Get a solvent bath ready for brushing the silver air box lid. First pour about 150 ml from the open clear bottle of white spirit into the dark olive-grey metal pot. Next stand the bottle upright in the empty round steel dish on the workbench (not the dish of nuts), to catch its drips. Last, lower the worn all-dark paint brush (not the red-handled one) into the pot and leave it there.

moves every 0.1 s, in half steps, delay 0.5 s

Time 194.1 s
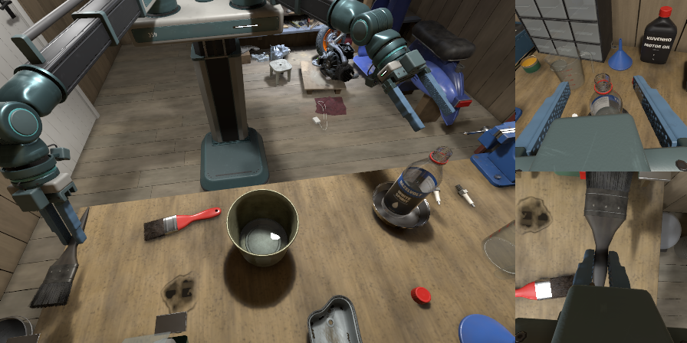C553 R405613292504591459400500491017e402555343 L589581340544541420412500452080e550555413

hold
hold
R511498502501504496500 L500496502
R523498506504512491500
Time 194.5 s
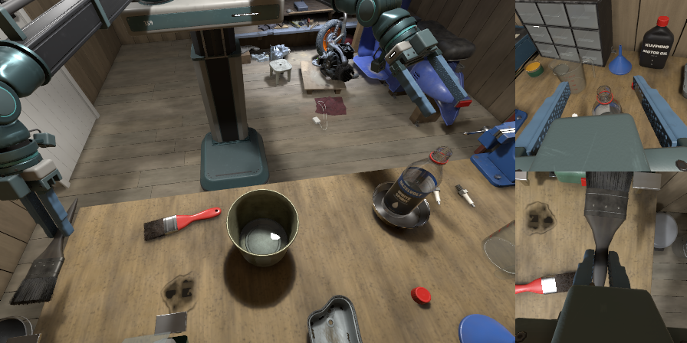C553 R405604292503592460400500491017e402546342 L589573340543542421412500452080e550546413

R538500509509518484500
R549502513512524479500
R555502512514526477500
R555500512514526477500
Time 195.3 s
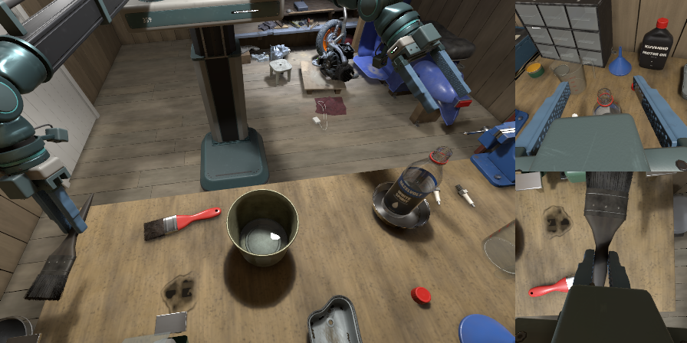C553 R415604294510594467401514508017e407545340 L589572340543542421412500452080e550545413

R559492509514526477500
R559490509514526477500
R559488509514526477500
R559486509514526477500
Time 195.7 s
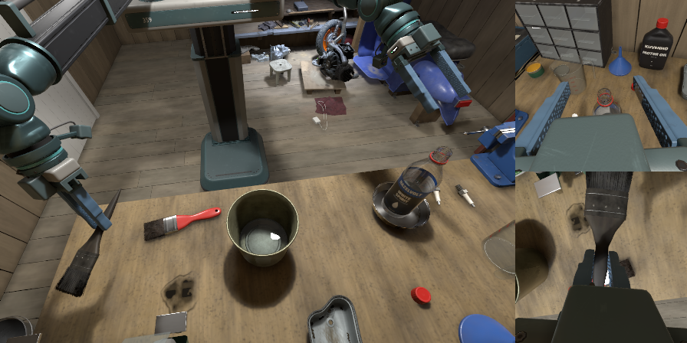C553 R427604296520594473408528529017e412545338 L589572340543542420412500452080e550545413

R558484508514524477500
R558484508514524477500
R558484508516526477500
R560482507516526479500
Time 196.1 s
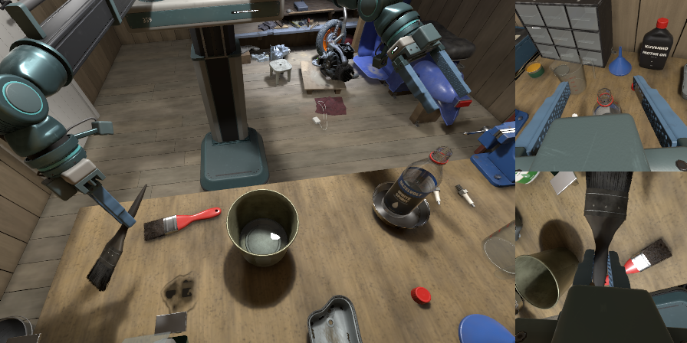C553 R439603298531592478421538549017e417545337 L589572340543542420412500452080e550545413

R562480507516524479500
R562480507516524479500
R562480507518524478500
R565478508518524478500
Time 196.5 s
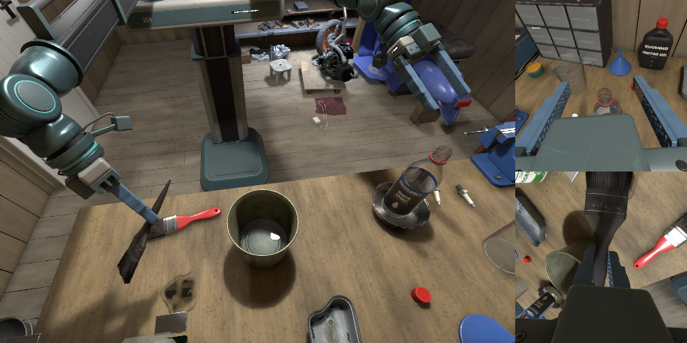C553 R452601299542589481439543566017e422545336 L589572340543542420412500452080e550545413

R565478508519524480500
R565478508521524482500
R567480508521524482500
R571480507521524482500
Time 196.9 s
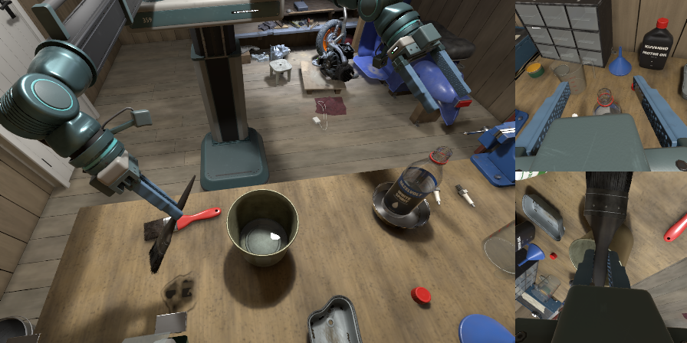C553 R465598300552584484459541581017e428545335 L589572340543542420412500452080e550545413

R573480509523524483500
R575482511524524485500
R579484512524524487500
R582488515524524489500
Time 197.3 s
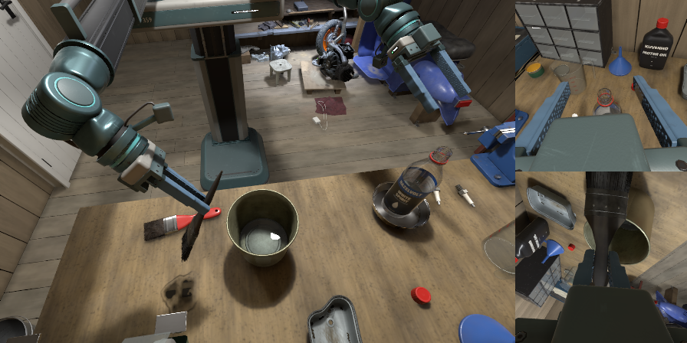C553 R479595301560579486479532592017e436545335 L589572340543542420412500452080e550545413

R574492515523520494500
R562494515518516497500
R545496512514512497500
R532496510510508498500
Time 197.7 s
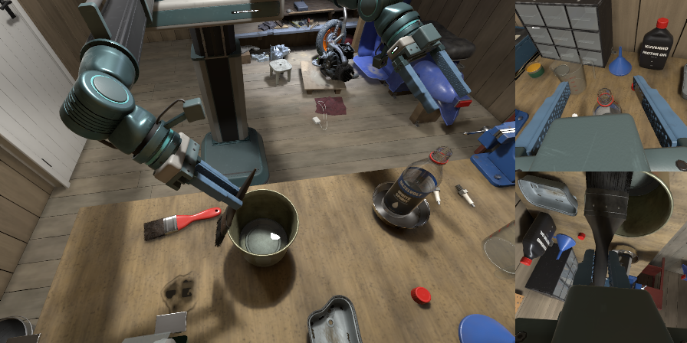C553 R495592303566574488499517599017e447545335 L589572340543542421412500452080e550545413

R515496505504504499500
R505496503
hold
hold
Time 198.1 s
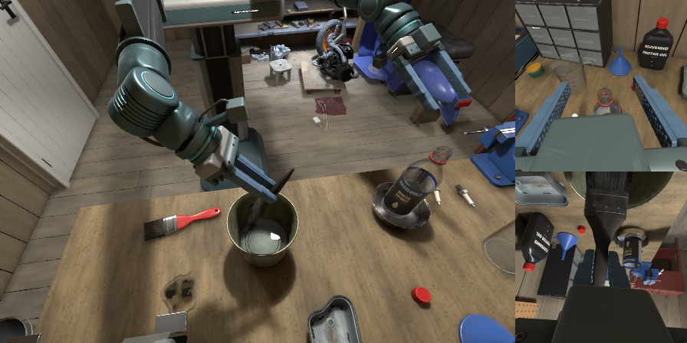C553 R509592306567574490511503599017e459545336 L589572340543542420412500452080e550545413

hold
hold
R498498502 L498498502
R498506502e500512498 L498508502e500512498
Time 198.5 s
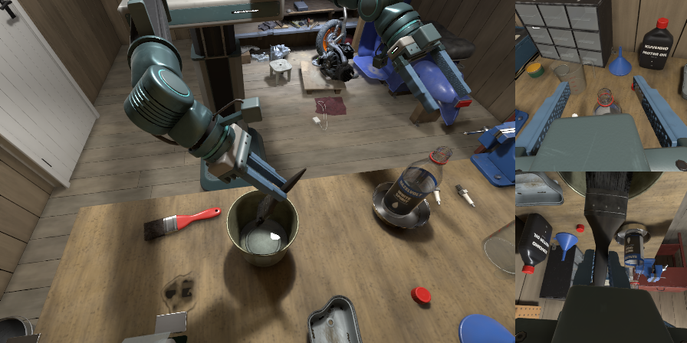C553 R511592306567574491513501599017e461545336 L589572340543542420412500452080e550545413

R498520502e500526498 L498520502e500526498
R498534500e502538498 L498534502e500538498
R498546500e504544497 L498546502e502544498
R498556502e508546497 L498556502e503546495
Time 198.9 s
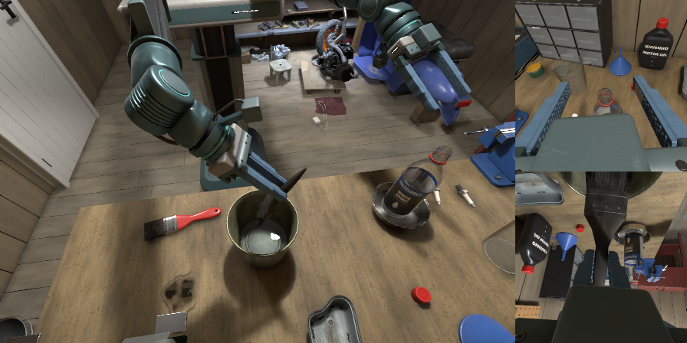C553 R511592306567574491513501599017e461545336 L589572340543542420412500452080e550545413

R498554502e508546497 L498554502e501546496
R498552502e504546497 L498550502e501546496
R498548502e502546498 L496546503e500546498
R498548502e502546498 L496548503e500546498
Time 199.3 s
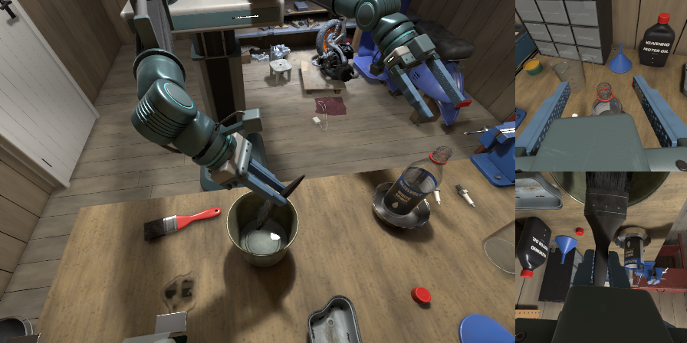C553 R511599306567574491513501599017e461552336 L589579340543543421412500452080e551552413

R498546502e500546498 L498546502e500546498
R498548502e502546498 L498546502e502546498
R498548502e500546498 L498546502e502546498
R498548502e502546498 L498546502e502546498
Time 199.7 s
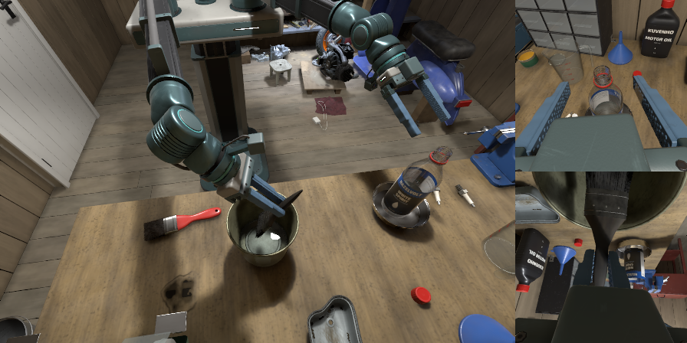C553 R511610306566575491513501599017e462562336 L589590340543544421412500452080e551562412

R498548502e500546498 L498546502e502546498
R498544502e500546498 L498544502e502546498
R498538502e496546499 L498536502e500546500
R496524501e496534499 L498524502e500534500
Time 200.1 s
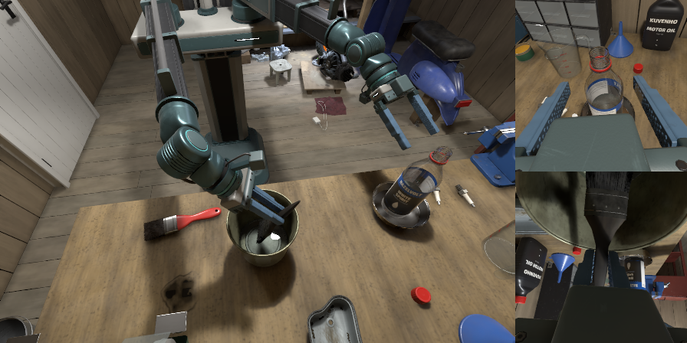C553 R511620306566575491513501599017e462572336 L589600341543544421412500452080e551572412

R498508500e497516496
R498496502
hold
L498496500
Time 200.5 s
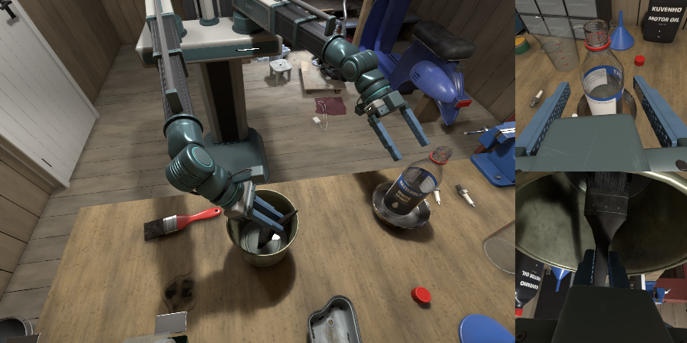C553 R511629306567574491513501599017e461582336 L589610341543543421412500452080e550582413

hold
R498496502500500500519
hold
hold
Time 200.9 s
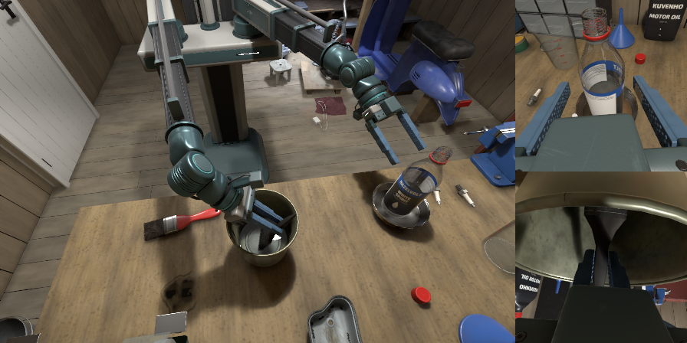C553 R511631306567574491513501599017e461584336 L589611341543542420412500452080e550584413

hold
hold
hold
hold
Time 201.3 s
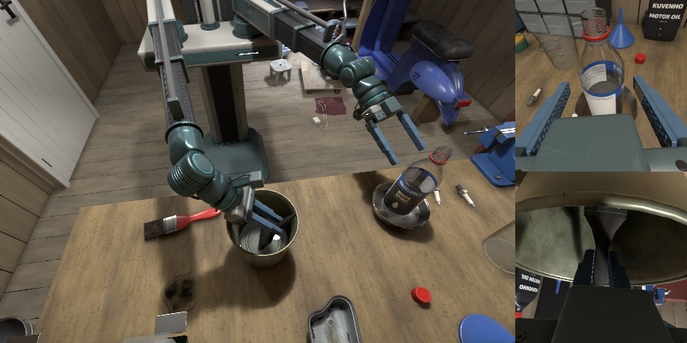C553 R511631306567574491513501599017e461584336 L589611340543542421412500452080e550584413

hold
hold
hold
R498490500e500494498 L498490502e502494500
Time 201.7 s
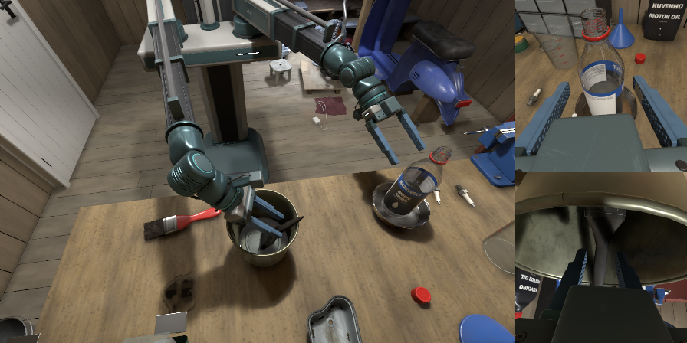C553 R511631306567574491513501599036e461584336 L589611340543542421412500452080e550584413

R498478500e500482498 L498478502e502482498
R498462502e500466498 L498462502e500466498
R498448502e498458498 L498448502e500458500
R498438502e496454499 L498438502e498454502
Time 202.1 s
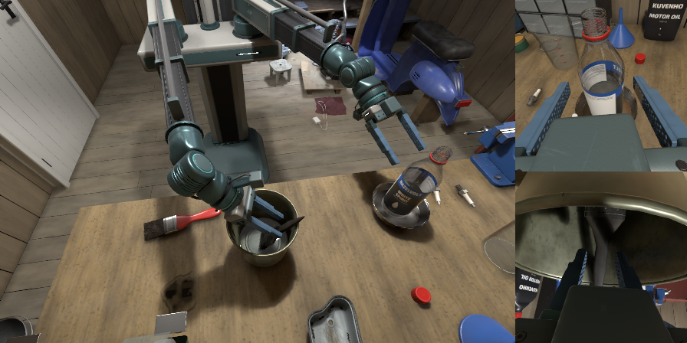C553 R511631306567574491513501599036e461584336 L589611340543542421412500452080e550584413

R498436500e494454499 L498436502e498454502
R498438502e496454499 L498440502e500454500
R498440502e498454498 L498442502e500454500
R498444502e500454498 L498446502e502454498
